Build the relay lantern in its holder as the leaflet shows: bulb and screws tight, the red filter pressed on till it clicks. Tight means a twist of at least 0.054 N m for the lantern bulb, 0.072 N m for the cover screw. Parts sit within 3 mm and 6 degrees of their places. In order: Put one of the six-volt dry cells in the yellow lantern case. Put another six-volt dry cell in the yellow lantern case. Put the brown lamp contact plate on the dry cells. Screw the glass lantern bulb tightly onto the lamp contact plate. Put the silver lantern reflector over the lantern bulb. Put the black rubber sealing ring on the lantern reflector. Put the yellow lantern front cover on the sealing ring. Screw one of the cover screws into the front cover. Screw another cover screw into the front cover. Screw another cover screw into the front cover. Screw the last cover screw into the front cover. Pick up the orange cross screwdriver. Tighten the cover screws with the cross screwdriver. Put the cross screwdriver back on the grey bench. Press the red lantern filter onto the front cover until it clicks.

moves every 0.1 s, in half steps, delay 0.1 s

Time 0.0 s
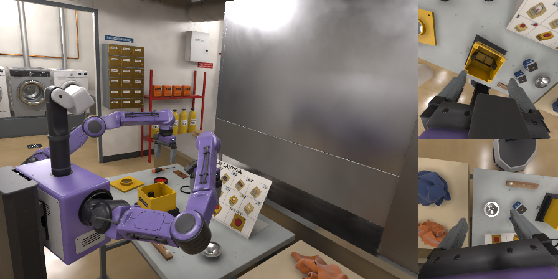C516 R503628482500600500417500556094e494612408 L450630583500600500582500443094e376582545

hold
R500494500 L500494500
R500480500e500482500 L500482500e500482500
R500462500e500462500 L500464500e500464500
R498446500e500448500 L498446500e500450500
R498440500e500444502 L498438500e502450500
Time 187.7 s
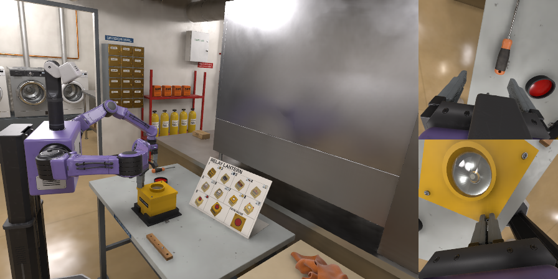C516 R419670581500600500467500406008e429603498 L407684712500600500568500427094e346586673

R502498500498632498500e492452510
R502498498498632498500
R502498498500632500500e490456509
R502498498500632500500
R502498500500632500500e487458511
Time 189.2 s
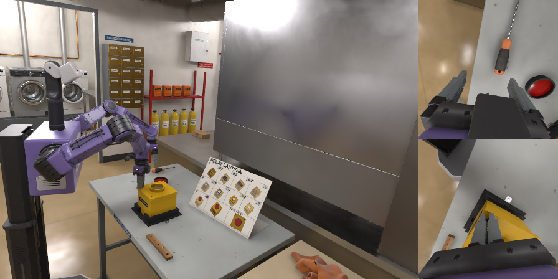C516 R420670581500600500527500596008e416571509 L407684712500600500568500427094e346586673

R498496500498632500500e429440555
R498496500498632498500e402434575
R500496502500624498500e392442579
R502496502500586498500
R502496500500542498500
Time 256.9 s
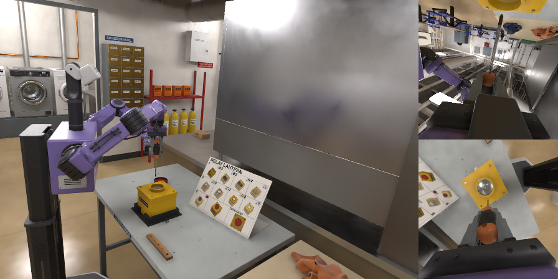C516 R437621590500600500405500469033e431563507 L438627588532507406595500532028e358585681

hold
L498500498500502498528
hold
hold
hold
hold
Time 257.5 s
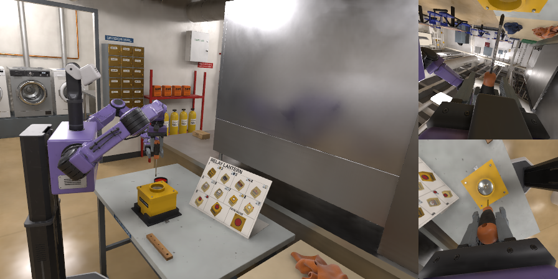C516 R437621590500600500405500469033e431563507 L438627588531507405595500532056e358585681

hold
L493498516
L482498545
R492502494500478500500 L462498576
R477506481500438500500e521524479 L437500595
R467510470500404500500e532538468 L425500588
R464512462500386498500e536546464 L426500568
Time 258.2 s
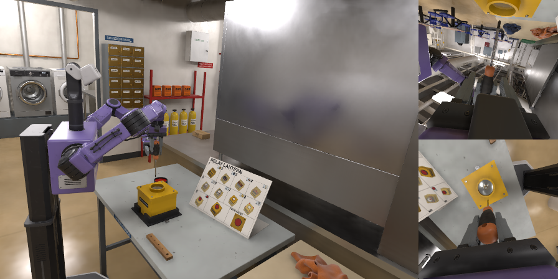C516 R436621589500600500410500456033e432565505 L432627599532507405595500532056e347586684

R464512460500382500500e534550468 L446500541
R466512460500382500500e532552470 L471500519
R470516464500382502500e529556477
R477524473500384500500e529560485 L498502500
R485524483498408500500e524554495
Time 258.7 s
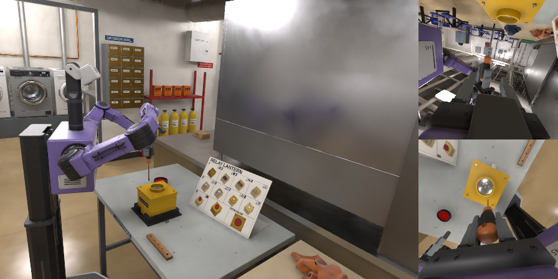C516 R428624581500600500479500402033e440576498 L422627609532506405595499532056e331592687

R492516492498446500500e514530501
hold
hold
hold
R500498500
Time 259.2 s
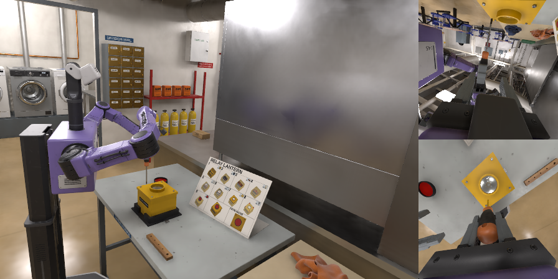C516 R426627579500600499521499402033e443583497 L422627609531507405595500532056e331592687

hold
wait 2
R486508505500478504500
R472518509500458506500
R463524510498446506500
R466520508498452502500
